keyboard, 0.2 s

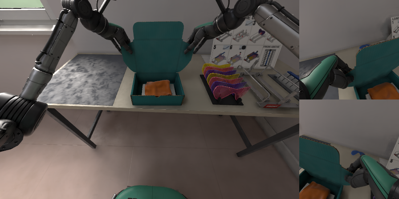R 163 204 484, -49 87 1, 2 -1 100, 0, tips 16 38 124, 22 50 126, 5 51 124, -12 50 122, -27 49 109. L -90 203 488, 49 87 -1, -2 0 -100, 0, tips 16 -38 124, 22 -50 125, 5 -50 125, -12 -49 122, -28 -49 109. Base. Head 3 34. Camera 391, -1 74 67, 100 1 0

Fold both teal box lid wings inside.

R> r1 e2 L> d1 w3 q1 l1
